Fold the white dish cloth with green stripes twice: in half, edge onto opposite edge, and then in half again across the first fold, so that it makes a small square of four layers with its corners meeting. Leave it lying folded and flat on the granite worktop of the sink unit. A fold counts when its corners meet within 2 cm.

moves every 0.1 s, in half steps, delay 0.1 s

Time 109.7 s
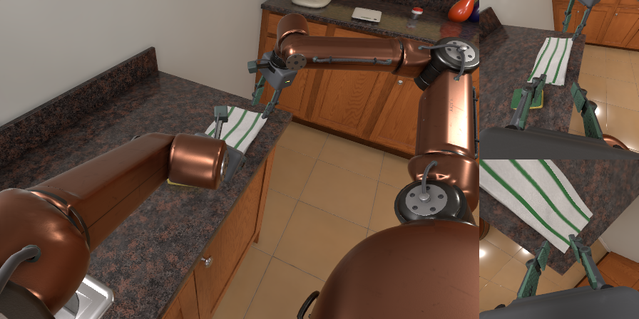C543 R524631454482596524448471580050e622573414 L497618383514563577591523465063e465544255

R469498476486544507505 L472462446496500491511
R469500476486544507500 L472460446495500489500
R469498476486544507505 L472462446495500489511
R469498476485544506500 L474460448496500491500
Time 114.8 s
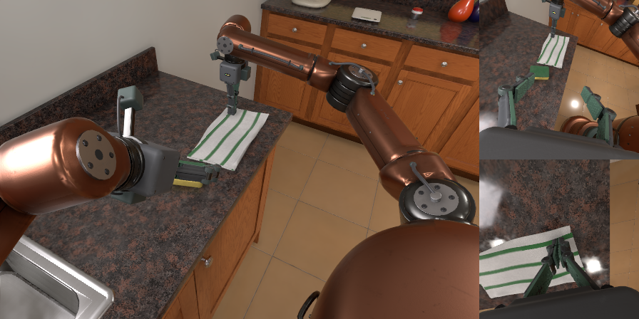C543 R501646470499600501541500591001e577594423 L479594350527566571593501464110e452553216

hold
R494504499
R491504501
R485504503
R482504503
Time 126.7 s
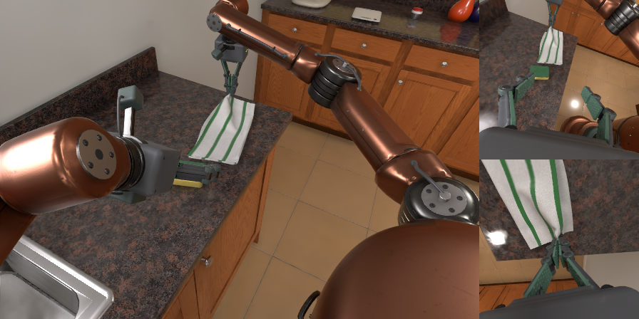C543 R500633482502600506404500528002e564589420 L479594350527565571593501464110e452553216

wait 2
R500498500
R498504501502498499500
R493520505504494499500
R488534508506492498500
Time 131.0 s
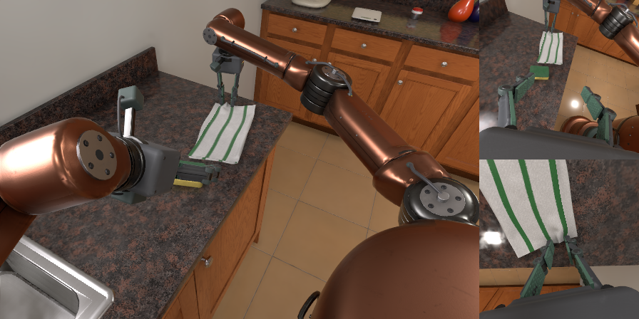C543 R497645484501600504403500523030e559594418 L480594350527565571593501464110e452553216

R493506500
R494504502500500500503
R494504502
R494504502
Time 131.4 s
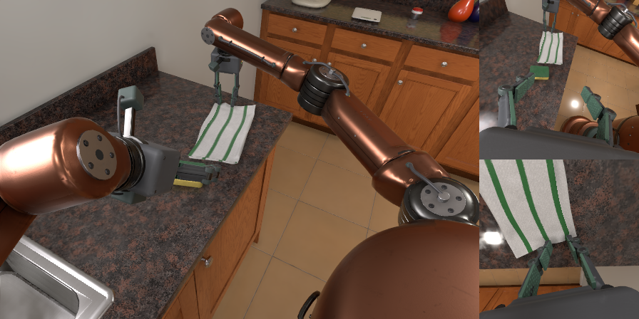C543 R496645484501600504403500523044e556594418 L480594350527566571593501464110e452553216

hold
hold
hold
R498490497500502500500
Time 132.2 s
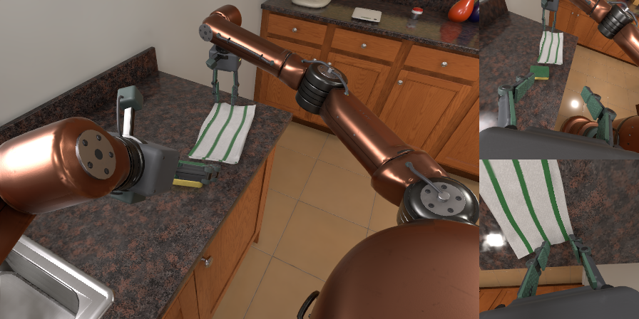C543 R495642482501600504405500531052e557592418 L479594350527565571593501464110e452553216

R504486463500548500503
R503490462498548501500
R504488461498548501503
R504490461498548501500e533494509
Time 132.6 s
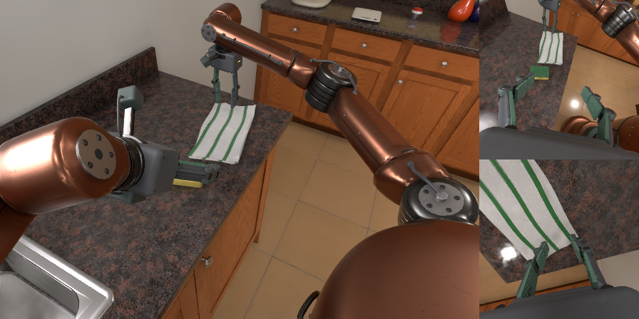C543 R495640477502600503415500553056e562593420 L479594350527566571593501464110e452553216

R504488461498548501500
R503490459498548501500
R503488459498548501505
R503490459497548499500
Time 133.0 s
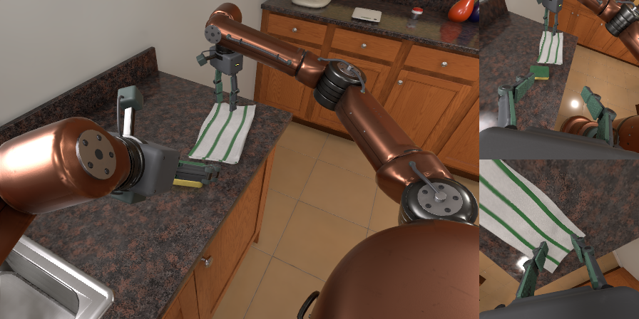C543 R496638470502600503433499574059e568592421 L479594350527566571593501464110e452553216

R504488461499548498504
R503490462499548498500
R503488462500548500503
R504488461498548501500
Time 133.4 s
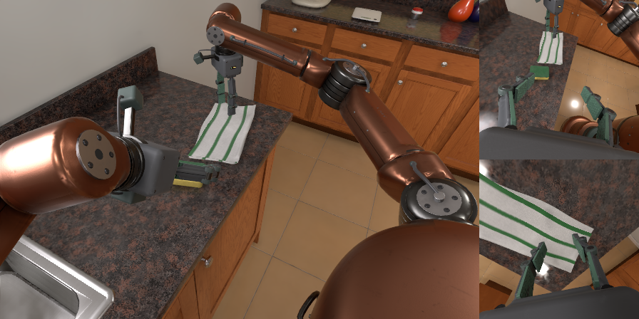C543 R496636464503600502456499590066e571592422 L479594350527566571593501464110e452553216

R504488461498548501503
R504490461498546501500
R503490459498546501503
R504490461498548501500
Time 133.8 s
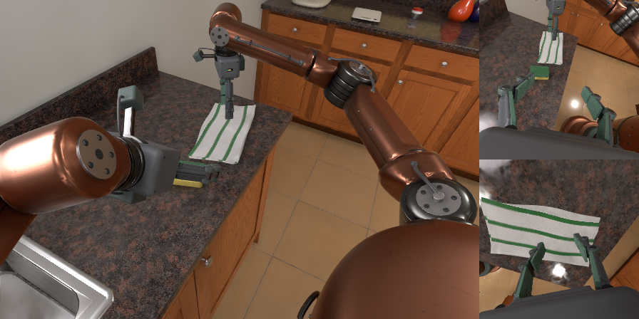C543 R497635457503600501483499598072e575591422 L479594350527566571593501464110e452553216

R504488461498548501503e516486501
R503488462498548501500
R503488462500546500500
R503490466500540500500
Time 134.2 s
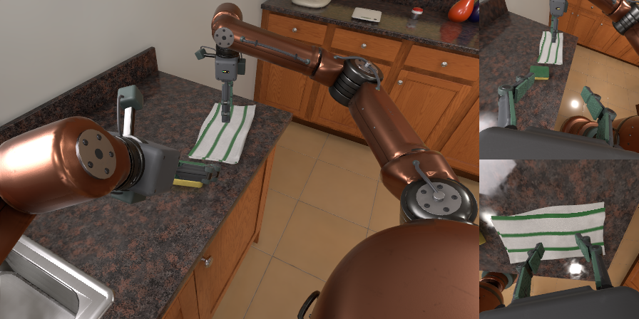C543 R497633451502600500511499599077e578590423 L479594350527565571593501464110e452553216

R503492473499532498500
R501496484
hold
R499498496498502501500
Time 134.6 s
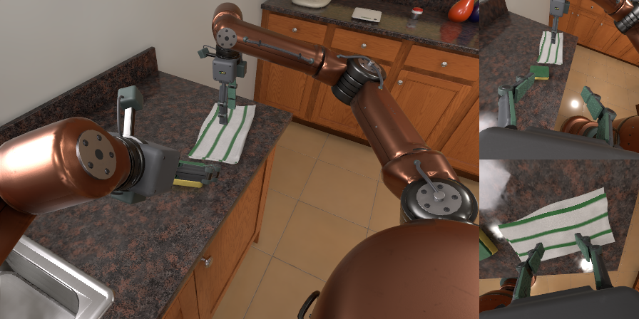C543 R498632447503600500528499596077e579589423 L479594350527566571593501464110e452553216

hold
R500498500
hold
R499510498
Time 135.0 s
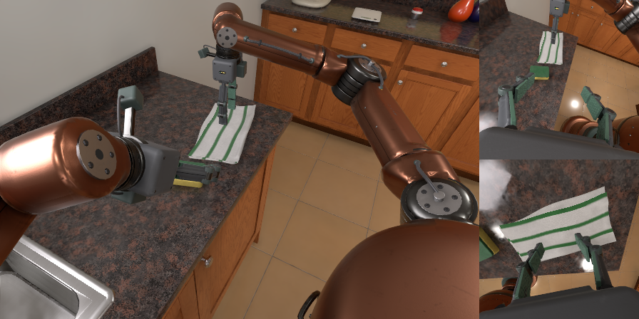C543 R498632446502600499528500596077e580589423 L479594350527566571593501464110e452553216

R497528495500502500500
R497548492
R495562493500504500500
R497564492500504500500
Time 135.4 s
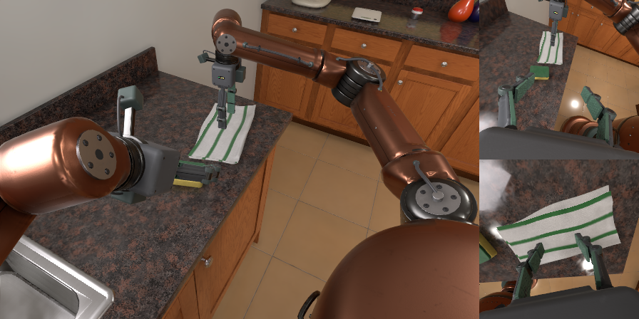C543 R497637446502600499529500596077e580590423 L479594350527566571593501464110e452553216

R497556495
R498540497
R500522500
hold
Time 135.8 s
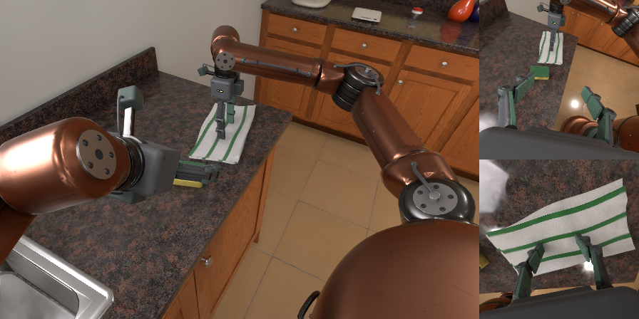C543 R497646445502600499530500595077e581594423 L479594350527566571593501464110e452553216

hold
hold
R502504499500500500490
R502504499500500500490
R502504499501500502490
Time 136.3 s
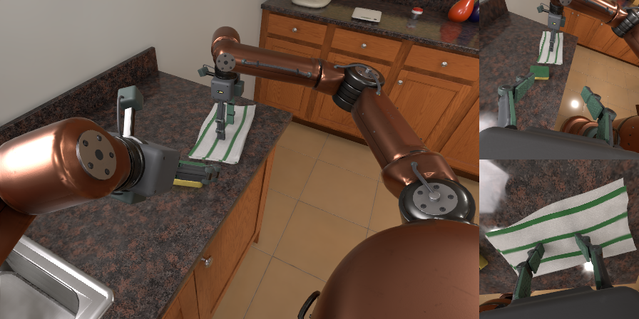C543 R497646445502600499530500595075e581594423 L479594350527565571593501464110e452553216

R502506499501500502490
R502506499501500502490
R503508501500500500490
R503508501500500500490
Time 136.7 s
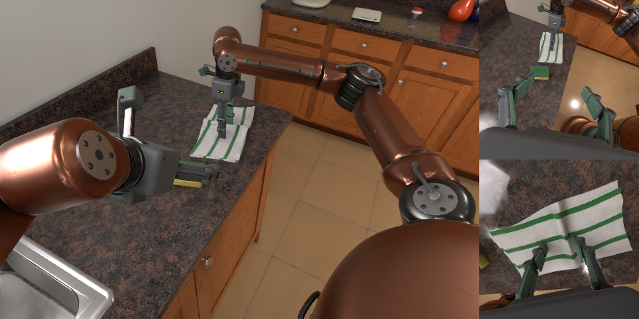C543 R497645445500600500530500595056e582594423 L480594350527565571593501464110e452553216

R503508501500500500490
R503510501500500500490
R503510501501500502490
R503510501501500502490
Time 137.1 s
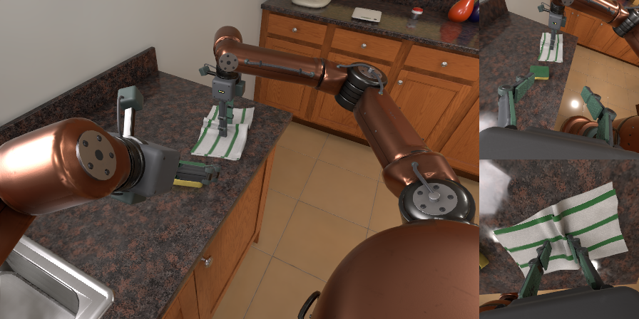C543 R497645445500600500530500595040e583594423 L480594350527565571593501464110e452553216

R503510501501500502490
R503510501500500500490
R503510501500500500490
R503510501500500500490
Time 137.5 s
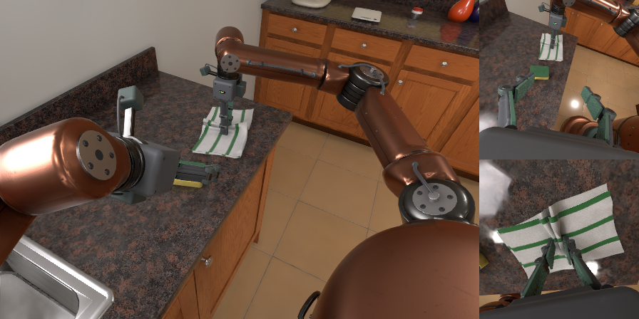C543 R497645445499600501530500595021e584594423 L480594350527565571593501464110e452553216

R503508501501500502491
R503508501501500502493
R503508501501500502495
R500506500
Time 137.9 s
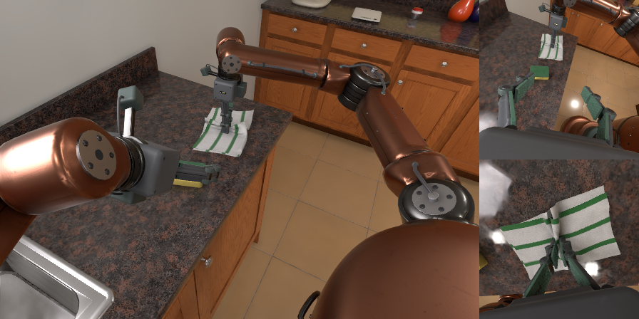C543 R497646445498600501530499595006e585594424 L479594350527565571593501464110e452553216

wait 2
R499490488
R496472476499500498490
R489442456
R486416441499500498500
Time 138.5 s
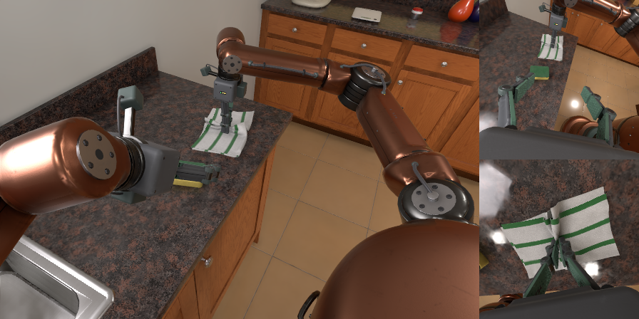C543 R497645444497600501530499595004e585593424 L479594350527566571593501464110e452553216

R484400431499500498500e469464494
R483394426498500497500e467448491
R483396426e468438488 Le499502498
R484400431498500497500e471428483
